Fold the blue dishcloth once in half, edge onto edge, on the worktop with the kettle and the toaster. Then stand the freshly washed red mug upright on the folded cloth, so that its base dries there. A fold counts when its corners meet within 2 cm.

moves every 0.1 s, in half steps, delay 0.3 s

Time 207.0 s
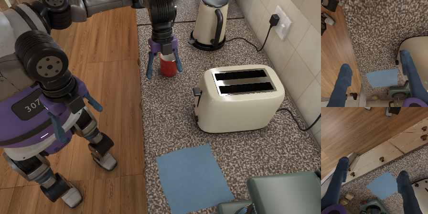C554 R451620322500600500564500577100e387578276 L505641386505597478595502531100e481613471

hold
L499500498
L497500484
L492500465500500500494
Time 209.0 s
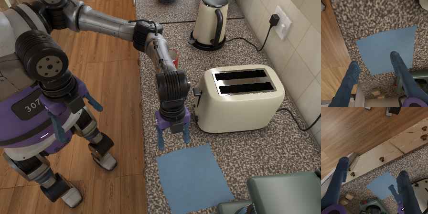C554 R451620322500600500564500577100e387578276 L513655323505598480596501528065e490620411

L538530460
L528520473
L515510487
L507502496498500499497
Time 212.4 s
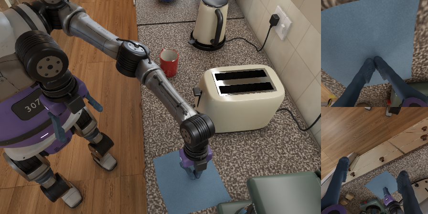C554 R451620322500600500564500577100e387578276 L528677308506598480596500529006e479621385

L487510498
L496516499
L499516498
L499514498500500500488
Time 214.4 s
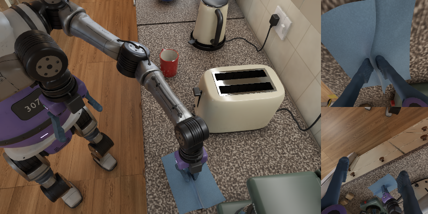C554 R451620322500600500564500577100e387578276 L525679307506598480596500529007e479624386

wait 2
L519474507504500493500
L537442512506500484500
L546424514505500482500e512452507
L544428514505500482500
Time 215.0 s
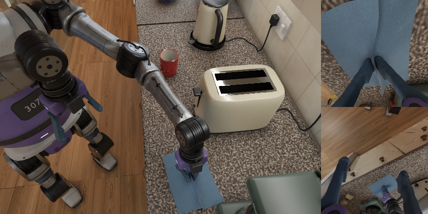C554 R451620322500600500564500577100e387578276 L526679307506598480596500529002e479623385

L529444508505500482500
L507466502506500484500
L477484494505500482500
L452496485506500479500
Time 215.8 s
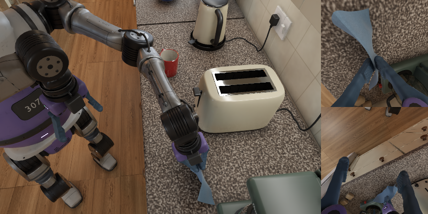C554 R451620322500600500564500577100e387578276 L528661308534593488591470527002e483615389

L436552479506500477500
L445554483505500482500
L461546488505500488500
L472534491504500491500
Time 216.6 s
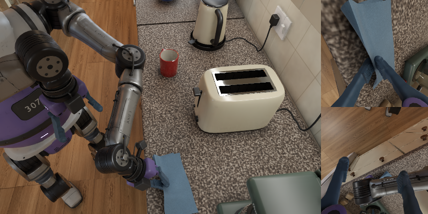C554 R451620322500600500564500577100e387577276 L504677300560580496578443524002e477625382

L500500500
Le502492499
hold
hold
hold
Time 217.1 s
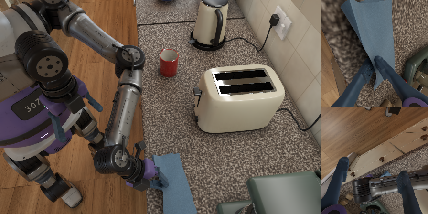C554 R451620322500600500564500577100e387578276 L504677300560580496578443524002e476625382

hold
hold
hold
hold
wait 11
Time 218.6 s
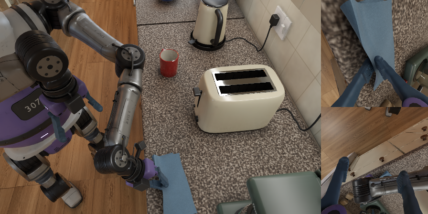C554 R451620322500600500564500577100e387577276 L504677300560580496578443524002e477624382

hold
hold
hold
hold
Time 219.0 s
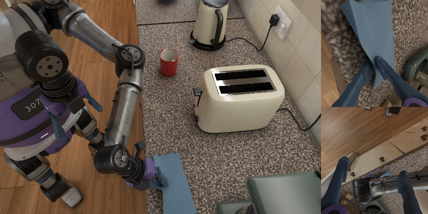C554 R451620322500600500564500577100e387577276 L504677300560580496578443524002e477624382

hold
hold
hold
hold
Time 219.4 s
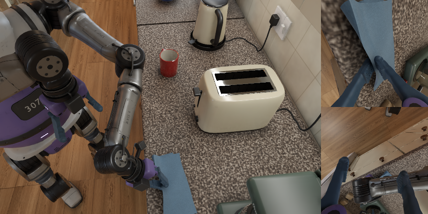C554 R451620322500600500564500577100e387577276 L504677300560580496578443524002e477624382

hold
hold
hold
hold
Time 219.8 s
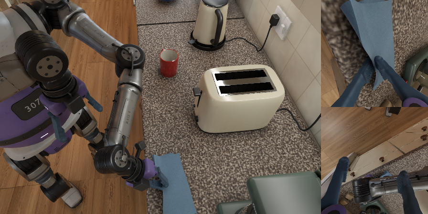C554 R451620322500600500564500577100e387577276 L504677300560580496578443524002e477624382

hold
hold
hold
hold
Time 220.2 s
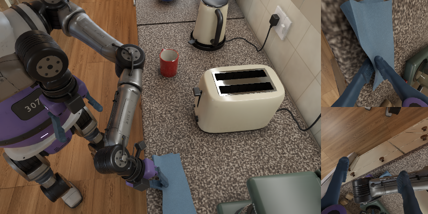C554 R451620322500600500564500577100e387577276 L504677300560580496578443524002e477624382

hold
hold
hold
hold
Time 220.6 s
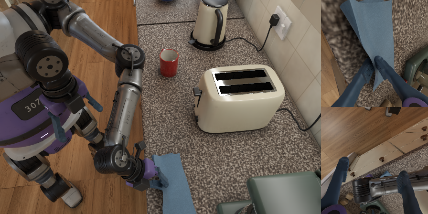C554 R451620322500600500564500577100e387577276 L504677300560580496578443524002e477624382

hold
hold
hold
hold
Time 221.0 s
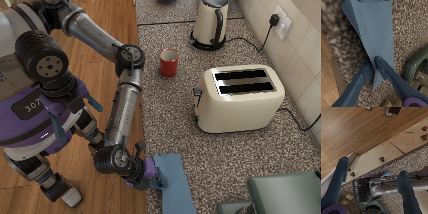C554 R451620322500600500564500577100e387577276 L504677300560580496578443524002e477624382

hold
hold
hold
hold
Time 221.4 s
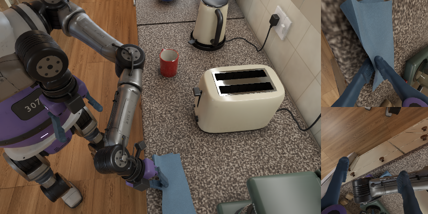C554 R451620322500600500564500577100e387577276 L504677300560580496578443524002e477624382

hold
hold
hold
hold
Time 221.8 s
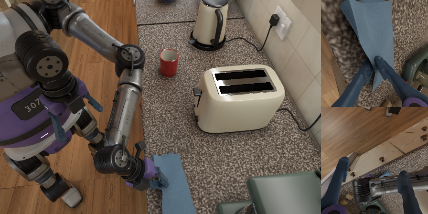C554 R451620322500600500564500577100e387577276 L504677300560580496578443524002e477624382

hold
hold
hold
hold
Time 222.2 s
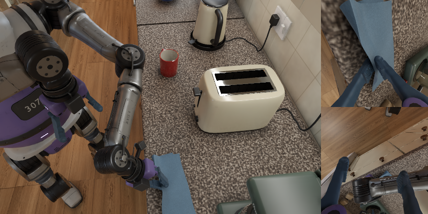C554 R451620322500600500564500577100e387577276 L504677300560580496578443524002e477624382

hold
hold
hold
hold
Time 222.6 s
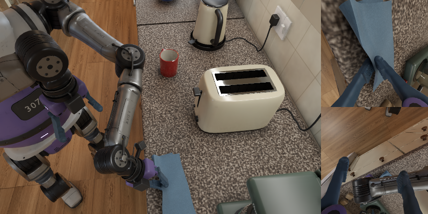C554 R451620322500600500564500577100e387577276 L504677300560580496578443524002e477624382

hold
hold
hold
hold
hold
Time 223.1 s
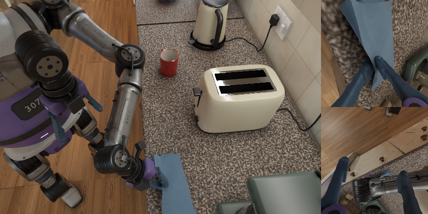C554 R451620322500600500564500577100e387577276 L504677300560580496578443524002e477624382

hold
hold
hold
hold
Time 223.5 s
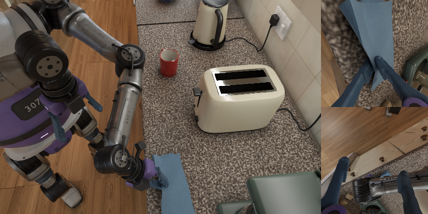C554 R451620322500600500564500577100e387577276 L504677300560580496578443524002e477624382

hold
hold
hold
hold
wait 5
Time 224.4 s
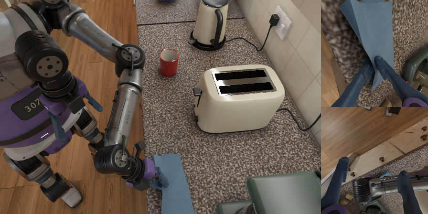C554 R451620322500600500564500577100e387577276 L504677300560580496578443524002e477624382

hold
hold
hold
hold
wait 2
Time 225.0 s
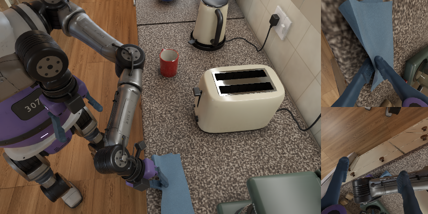C554 R451620322500600500564500577100e387577276 L504677300560580496578443524002e477624382

hold
hold
hold
hold
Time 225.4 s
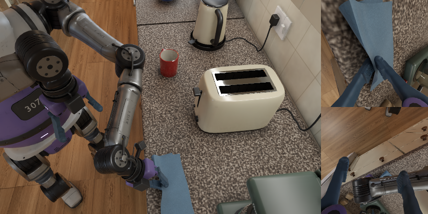C554 R451620322500600500564500577100e387577276 L504677300560580496578443524002e477624382

hold
hold
hold
hold
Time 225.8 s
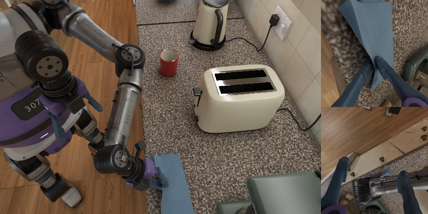C554 R451620322500600500564500577100e387577276 L504677300560580496578443524002e477624382

hold
hold
hold
hold
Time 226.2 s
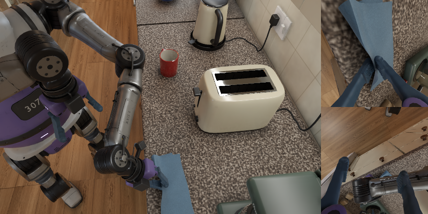C554 R451620322500600500564500577100e387577276 L504677300560580496578443524002e477624382

hold
hold
hold
hold
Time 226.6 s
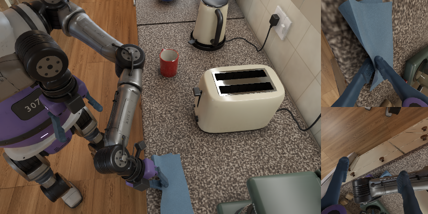C554 R451620322500600500564500577100e387577276 L504677300560580496578443524002e477624382

hold
hold
hold
hold
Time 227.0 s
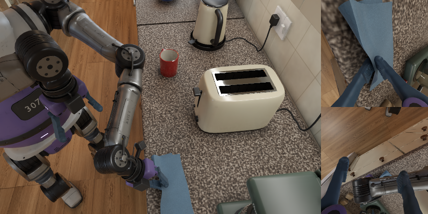C554 R451620322500600500564500577100e387577276 L504677300560580496578443524002e477624382

hold
hold
hold
hold
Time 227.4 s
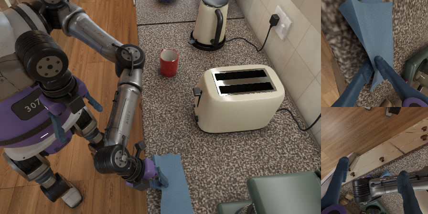C554 R451620322500600500564500577100e387577276 L504677300560580496578443524002e477624382

hold
hold
hold
hold
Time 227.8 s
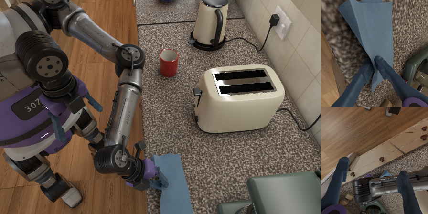C554 R451620322500600500564500577100e387577276 L504677300560580496578443524002e477624382

hold
hold
hold
hold
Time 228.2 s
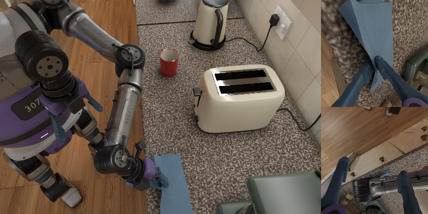C554 R451620322500600500564500577100e387577276 L504677300560580496578443524002e477624382

hold
hold
hold
hold
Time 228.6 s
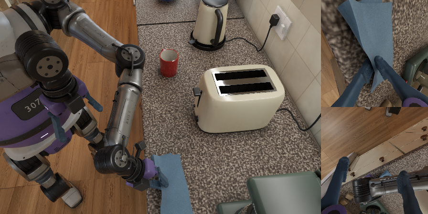C554 R451620322500600500564500577100e387577276 L504677300560580496578443524002e477624382

hold
hold
hold
hold
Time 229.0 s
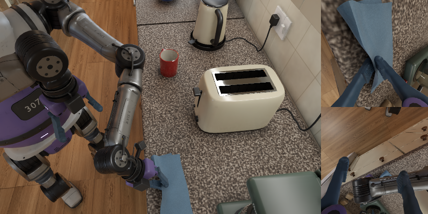C554 R451620322500600500564500577100e387577276 L504677300560580496578443524002e477624382

hold
hold
hold
hold
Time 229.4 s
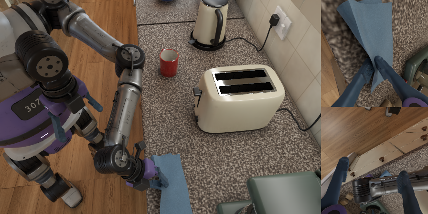C554 R451620322500600500564500577100e387577276 L504677300560580496578443524002e477624382

hold
hold
hold
hold
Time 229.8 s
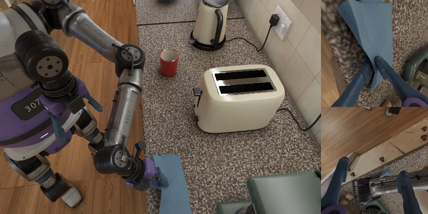C554 R451620322500600500564500577100e387577276 L504677300560580496578443524002e477624382

hold
hold
hold
hold
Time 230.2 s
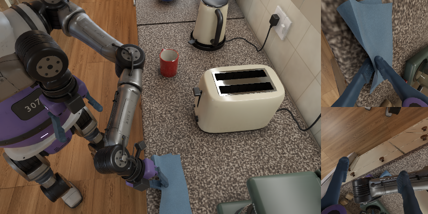C554 R451620322500600500564500577100e387577276 L504677300560580496578443524002e477624382

hold
hold
hold
hold
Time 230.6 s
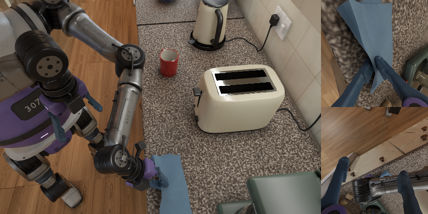C554 R451620322500600500564500577100e387577276 L504677300560580496578443524002e477624382

hold
hold
hold
hold
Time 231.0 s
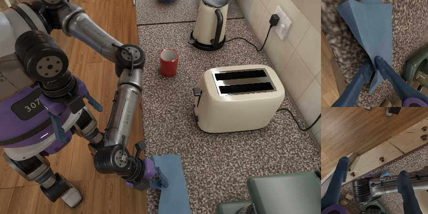C554 R451620322500600500564500577100e387577276 L504677300560580496578443524002e477624382

hold
hold
hold
hold
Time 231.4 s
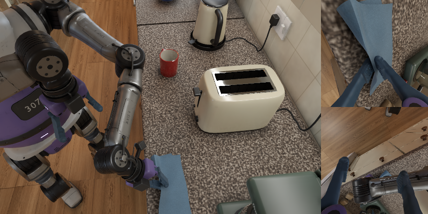C554 R451620322500600500564500577100e387577276 L504677300560580496578443524002e477624382

hold
hold
hold
hold
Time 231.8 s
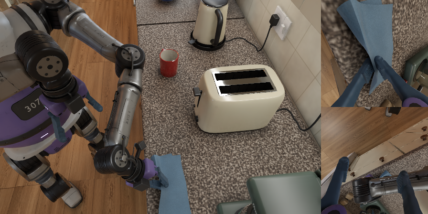C554 R451620322500600500564500577100e387577276 L504677300560580496578443524002e477624382

hold
hold
hold
hold
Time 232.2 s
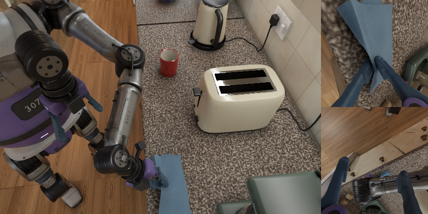C554 R451620322500600500564500577100e387577276 L504677300560580496578443524002e477624382

hold
hold
hold
hold
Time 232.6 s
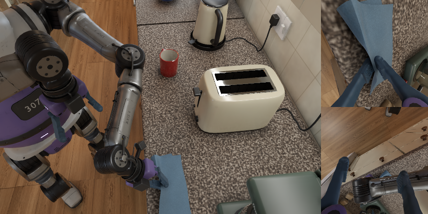C554 R451620322500600500564500577100e387577276 L504677300560580496578443524002e477624382

hold
hold
hold
hold
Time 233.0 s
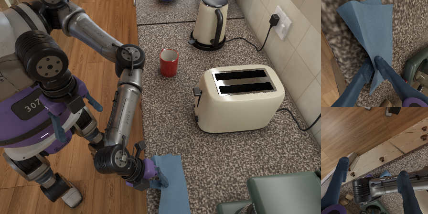C554 R451620322500600500564500577100e387577276 L504677300560580496578443524002e477624382

hold
hold
hold
hold
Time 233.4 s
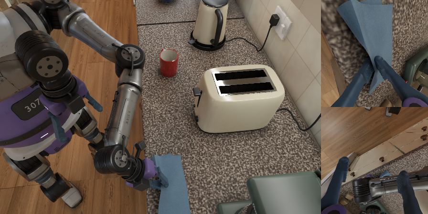C554 R451620322500600500564500577100e387577276 L504677300560580496578443524002e477624382

hold
hold
hold
hold
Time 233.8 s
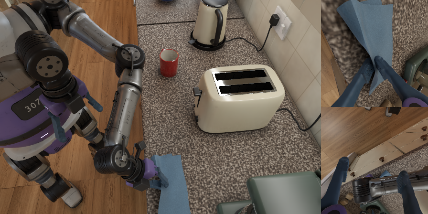C554 R451620322500600500564500577100e387577276 L504677300560580496578443524002e477624382

hold
hold
hold
hold
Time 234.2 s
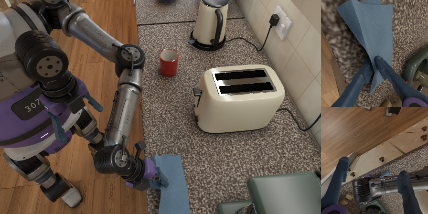C554 R451620322500600500564500577100e387577276 L504677300560580496578443524002e477624382

hold
hold
hold
hold
